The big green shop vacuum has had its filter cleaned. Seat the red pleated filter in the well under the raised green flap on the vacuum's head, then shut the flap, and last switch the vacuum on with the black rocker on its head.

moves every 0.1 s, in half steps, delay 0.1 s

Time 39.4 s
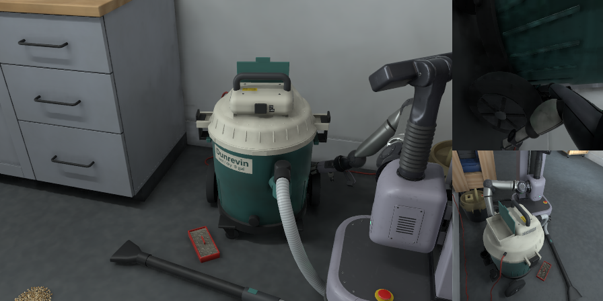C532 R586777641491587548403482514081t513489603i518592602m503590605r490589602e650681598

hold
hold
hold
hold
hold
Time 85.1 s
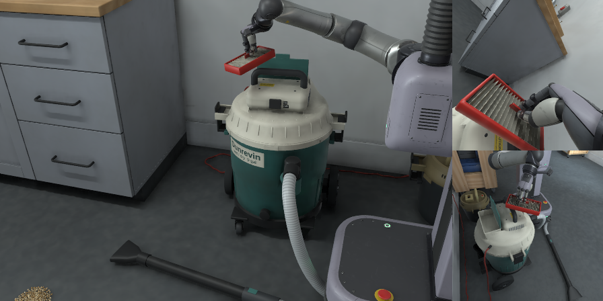C532 R515630618503599513450490586000t513533604i518543606m503547605r489540602e594616602

R526488620504540513500e515498507
R533496615504542513500e515502505
R538502608502542514500e521506506
R546512599502542514500
R554520590498540512500
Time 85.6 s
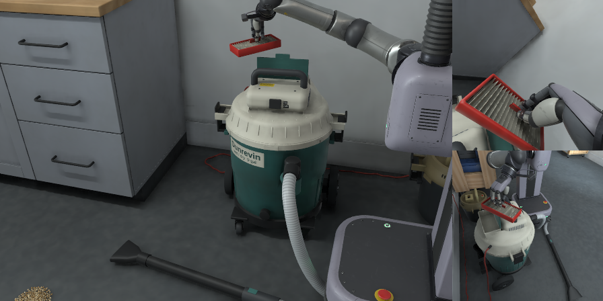C532 R522628644497599515480485597000t513533604i518543606m503547605r489540602e597615603

R560534575494542509500
R563548559490540509500
R564560539485540506500
R565568523481538503500
R560570506480536501500
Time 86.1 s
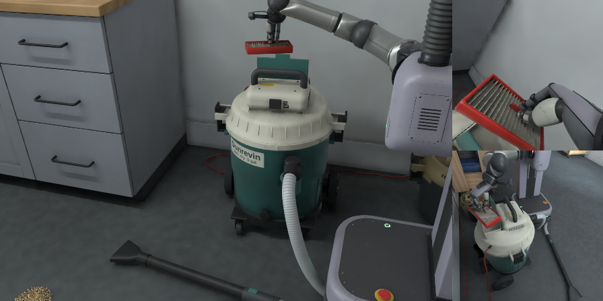C532 R535636658494599511509490599000t513533604i518543606m503547605r489540602e603617604

R554566491478532498500
R544558481478528496500
R534548477478524496500
R522536475482518497500
R516528478486512498500
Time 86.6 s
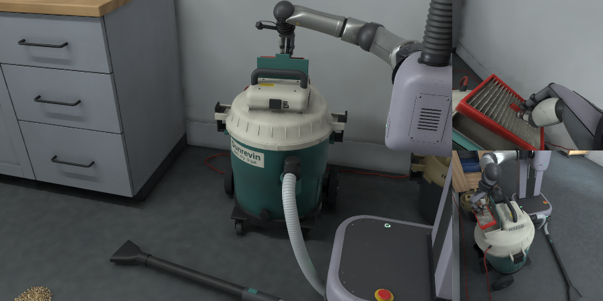C532 R547651656496600494535507593000t513533604i518543606m503547605r489540602e609619605

R509516485492506499500
hold
R500502498498500498500
hold
hold
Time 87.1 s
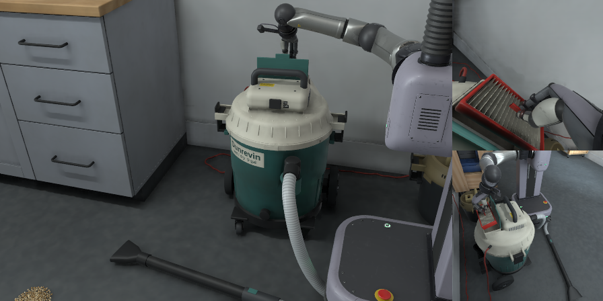C532 R550653653497599489539511591000t513533604i518543606m503547605r489540602e610620606

R496502497500500500500
R496506497
R495510495502502500500
R495512493504502499500
R495512493506502499500
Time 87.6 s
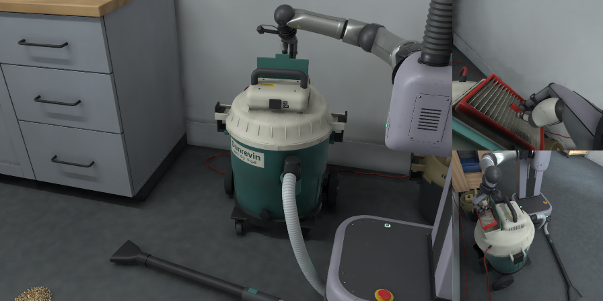C532 R549654653497599490539511591000t513533604i518543606m503547605r489540602e610620606

R495512493
R495514493504502499500e504514499
R495514495e504512499
R497514495502500498500
R498514498502500500500
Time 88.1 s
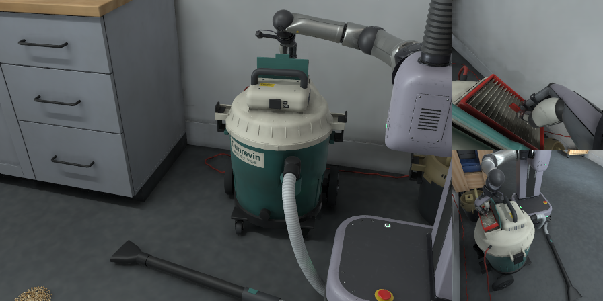C532 R548657652497600493540508591000t513533604i518543606m503547605r489540602e610622605

R498514498502500500500
R498516498
R496514497
R498514498
R498514500498500500500
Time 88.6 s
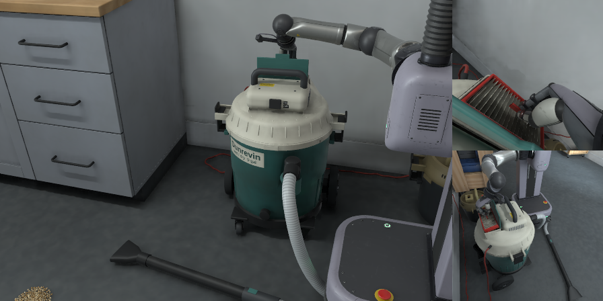C532 R548660652497600494540507591000t513533604i518543606m503547605r489540602e610623605

R498516500
R498516500496500501500
R498514500
R500514500496500501500
R500514500494500501500
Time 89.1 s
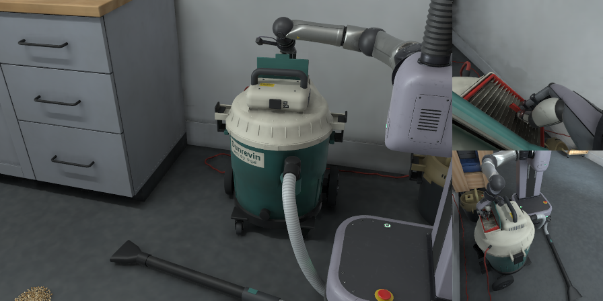C532 R548663652497600492540509591000t513533604i518543606m503547605r489540602e610623605

R500514502492500501500
R500514502489500502500
R498514502489500502500
R500514502489500502500
R498514502489500502500
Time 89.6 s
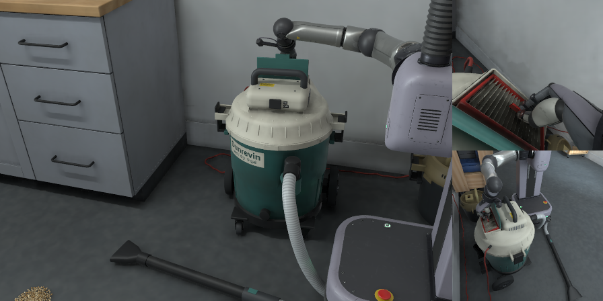C532 R548666652495599485540516590000t513533604i518543606m503547604r489540602e610624605

R498514500491500503500
R497514495491500503500
R499516496491500503500
R499516496
R499510496496500501500t506523489m500497499
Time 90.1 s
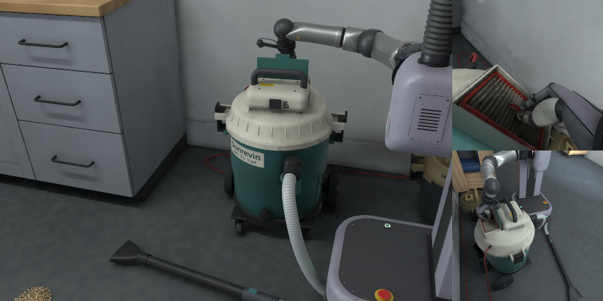C532 R548669651493597478540523589000t513532605i518542606m503546604r489540602e609624605

hold
hold
hold
R498504500t503513496i499490496m500499500
Rt500500501i500499500m500499500
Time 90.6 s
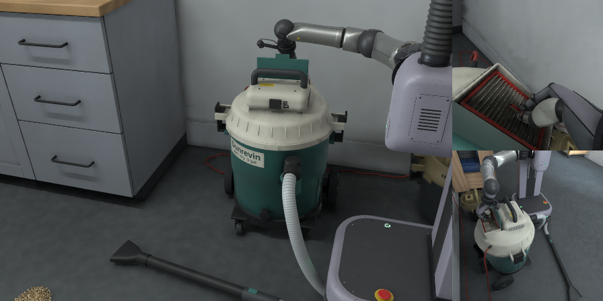C532 R548669651492597476540525588000t513532605i518542605m503546604r489540602e609624605

Rt500498500i500502500m500502500r500502500
Rt500498499i500506501m500503500r500503500
Rt500498499i500506500m500505500r500505500
Rt500497499i500511500m500505500r500509500
Ri500513500m500502501
